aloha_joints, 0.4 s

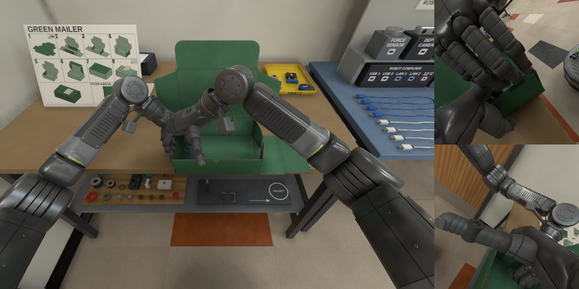R joints 80 12 -58 84 85 -76 -27, 506 87 877, 0 9 -100, 0 100 9, 65, tips 122 2 32, 24 83 125, 6 80 127, -13 81 122, -27 83 109. L joints 71 25 -45 72 81 -88 -57, 590 124 802, 5 5 -100, -1 100 5, 31, tips 15 -24 124, 21 -70 125, 4 -70 125, -12 -70 121, -28 -72 109. Torso joints 180. Base. Head 0 37. Camera 166 1 1261, 69 0 -73, 0 -100 0
[1.240, 0.436, -0.778, 1.250, 1.416, -1.532, -0.992, 0.32, 0.015, -0.024, 0.124, 0.021, -0.070, 0.125, 0.004, -0.070, 0.125, -0.012, -0.070, 0.121, -0.028, -0.072, 0.109, 1.388, 0.201, -1.006, 1.460, 1.478, -1.328, -0.473, 0.67, 0.122, 0.002, 0.032, 0.024, 0.083, 0.125, 0.006, 0.080, 0.127, -0.013, 0.081, 0.122, -0.027, 0.083, 0.109, 0.180, 0.000, 0.000, 0.000, 0.001, 0.645]

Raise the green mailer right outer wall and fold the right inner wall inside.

[1.238, 0.438, -0.778, 1.252, 1.415, -1.531, -0.992, 0.33, 0.015, -0.023, 0.124, 0.021, -0.070, 0.125, 0.004, -0.069, 0.125, -0.012, -0.070, 0.121, -0.028, -0.073, 0.109, 1.400, 0.196, -1.006, 1.456, 1.481, -1.340, -0.465, 0.67, 0.122, 0.001, 0.032, 0.021, 0.080, 0.126, 0.004, 0.081, 0.125, -0.013, 0.082, 0.122, -0.027, 0.083, 0.109, 0.180, 0.000, 0.000, 0.000, 0.002, 0.645]
